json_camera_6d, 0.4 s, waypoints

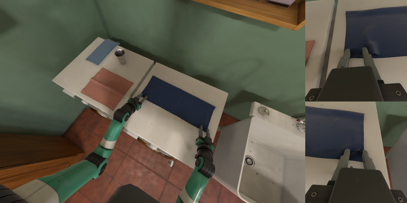R 322 173 634, 40 -46 80, 87 45 -18, 30. L -63 -38 716, 40 -46 80, 87 45 -18, 29. Base. Camera 669, 0 -36 -93
{"right": {"position": [0.322, 0.173, 0.634], "rotation": [0.279, -0.767, -0.578, 0.874, 0.452, -0.178], "gripper": 0.030}, "left": {"position": [-0.063, -0.038, 0.716], "rotation": [0.280, -0.765, -0.580, 0.874, 0.453, -0.176], "gripper": 0.029}, "base": [0.000, 0.000, 0.000]}

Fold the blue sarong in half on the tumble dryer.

{"right": {"position": [0.329, 0.178, 0.633], "rotation": [0.282, -0.770, -0.572, 0.874, 0.452, -0.177], "gripper": 0.030}, "left": {"position": [-0.072, -0.041, 0.717], "rotation": [0.281, -0.771, -0.572, 0.874, 0.451, -0.179], "gripper": 0.030}, "base": [0.000, 0.000, 0.000]}
